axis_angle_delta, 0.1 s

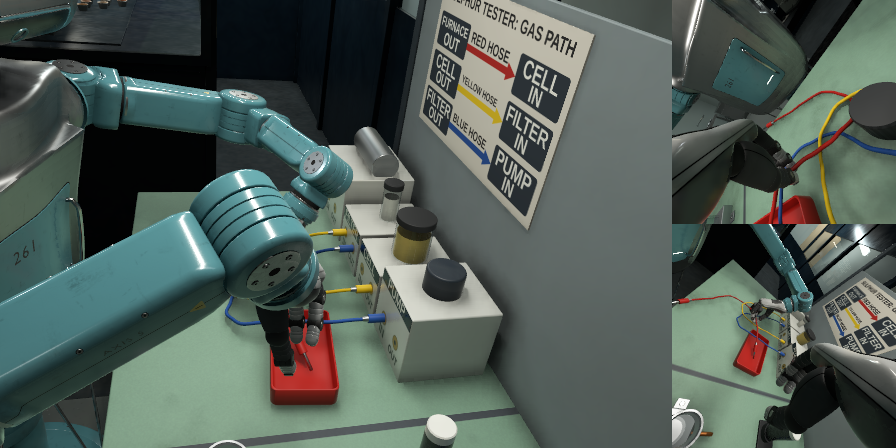R 568 -236 251, 15 -2 -99, 16 99 0, 30, tips 15 24 124, 21 69 125, 4 69 125. L 476 94 68, 9 -22 -97, 92 39 0, 0, tips 16 -39 125, 22 -51 126, 4 -51 126. Base. Camera 600 -660 656, -1 86 -51, 99 8 11

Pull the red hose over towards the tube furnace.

right position: 0.0 0.0 0.0; rotation: -0.73 0.68 -0.02 0.2; gripper: 3.1; thumb: 0.0 0.0 0.0; index: 0.0 0.1 0.0; middle: 0.0 0.1 0.0
left position: -0.2 0.6 2.2; rotation: -0.87 -0.39 0.30 6.7; thumb: 0.1 -1.3 -0.4; index: -0.2 0.9 -0.4; middle: 0.0 0.5 -0.3
base: 0.0 0.0 0.0
